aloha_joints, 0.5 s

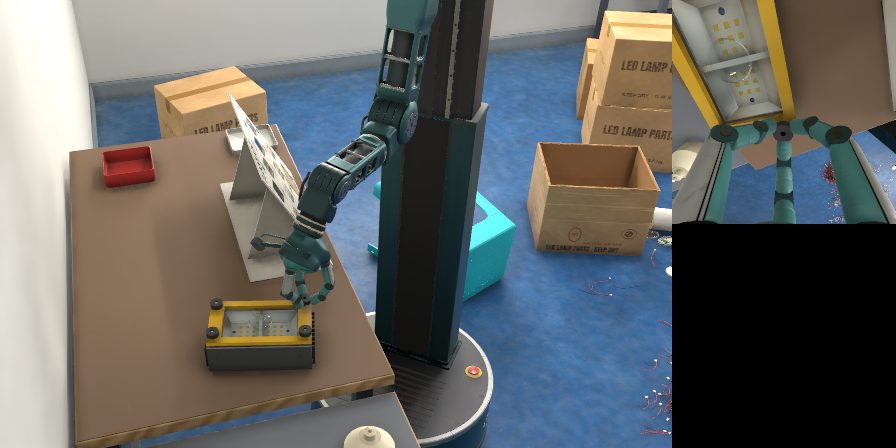R joints 5 8 87 -8 -55 -168, 493 -51 102, 0 0 -100, -96 27 0, 18, tips 0 -19 152, 15 9 152, -14 8 151. Torso joints 844. Base. Camera 1525 489 1117, -74 -34 -58, -42 91 0
[0.091, 0.142, 1.514, -0.141, -0.969, -2.924, 0.12, 0.000, -0.019, 0.152, 0.015, 0.009, 0.152, -0.014, 0.008, 0.151, 0.844, 0.000, 0.000, 0.000]

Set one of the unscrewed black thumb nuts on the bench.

[0.112, 0.142, 1.608, -0.156, -1.066, -2.903, 0.02, 0.000, 0.000, 0.143, -0.008, -0.005, 0.136, 0.008, -0.004, 0.137, 0.844, 0.000, 0.000, 0.000]
